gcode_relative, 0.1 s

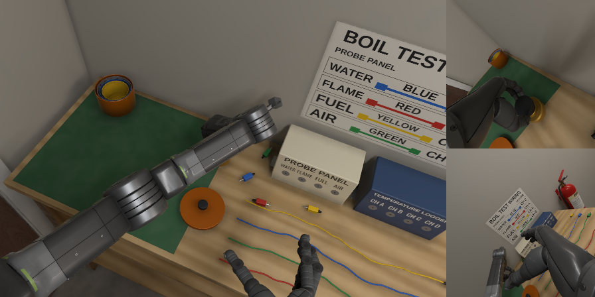R 414 59 358, 43 89 -18, 90 -44 -3, 96, tips 15 -12 123, 21 106 124, 4 106 125, -13 107 122, -28 104 102. L 616 403 72, 0 0 -100, 18 -98 0, 40, tips 15 -19 124, 24 -74 125, 5 -74 125, -10 -42 56, -22 -42 51. Base. Camera 218 -16 887, 40 40 -82, 78 -62 7

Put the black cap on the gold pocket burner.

T2 G91 G1 X1.0 Y0.0 Z-3.0 A0.0 B0.0 C0.0 S25.5
